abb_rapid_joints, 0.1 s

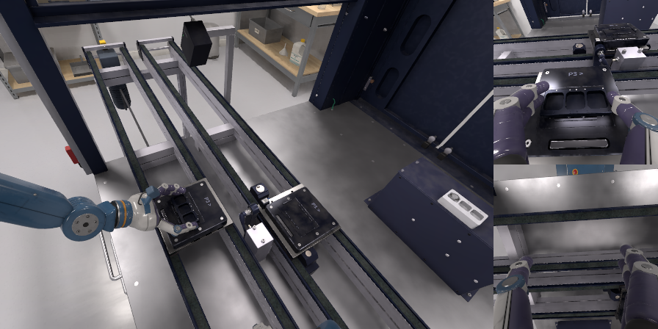R joints 141 -12 51 9 -88 -82, 632 -112 268, 0 0 -100, 1 100 0, 126, tips 0 -75 146, 12 74 147, -12 74 147. L joints 161 21 123 11 24 53, 639 290 188, 86 1 -51, -5 -99 -10, 90, tips 0 56 145, 12 -47 147, -12 -56 146. Torso joints 576. Camera 549 -55 759, 42 52 -74, 85 -52 11
T_ROB_R: MoveAbsJ [141.0,-12.0,51.2,9.1,-87.9,-82.0], vmax, fine, tool0;
T_ROB_R: g_MoveTo 126.1;
T_ROB_R: Set_thumb [0.0,-74.9,145.6];
T_ROB_R: Set_index [11.5,73.6,146.7];
T_ROB_R: Set_middle [-11.5,73.6,146.7];
T_ROB_L: MoveAbsJ [161.1,21.3,123.2,10.7,23.8,53.0], vmax, fine, tool0;
T_ROB_L: g_MoveTo 90.2;
T_ROB_L: Set_thumb [0.0,55.8,145.5];
T_ROB_L: Set_index [11.5,-47.3,147.0];
T_ROB_L: Set_middle [-11.5,-55.7,146.3];
Set_torso [576.0];

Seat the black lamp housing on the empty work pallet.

T_ROB_R: MoveAbsJ [140.9,-12.0,51.0,9.1,-88.0,-81.9], vmax, fine, tool0;
T_ROB_L: MoveAbsJ [161.0,21.3,123.2,10.7,23.8,52.9], vmax, fine, tool0;
T_ROB_L: g_MoveTo 87.1;
T_ROB_L: Set_thumb [0.0,54.8,145.5];
T_ROB_L: Set_index [11.5,-47.6,146.9];
T_ROB_L: Set_middle [-11.5,-53.7,146.3];
